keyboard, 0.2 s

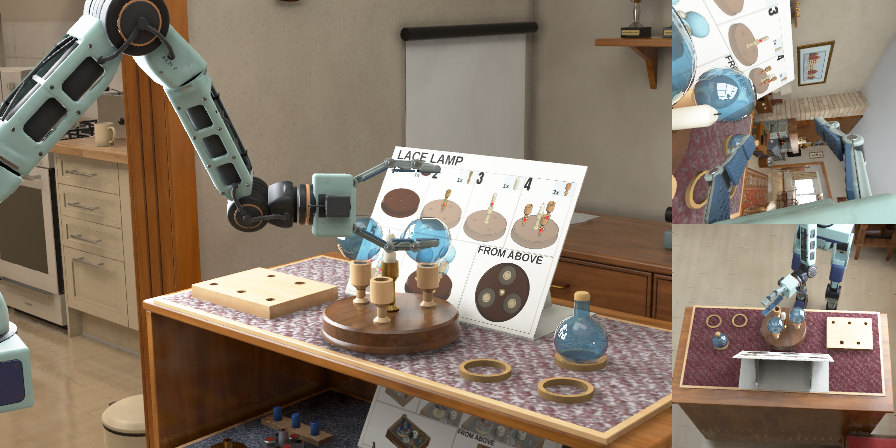R 139 309 1569, 100 4 6, 4 -99 14, 101. Camera 546, 0 21 98, 100 2 0

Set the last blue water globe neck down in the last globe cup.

> d21 f12 s16 i15 e1 j2 z4
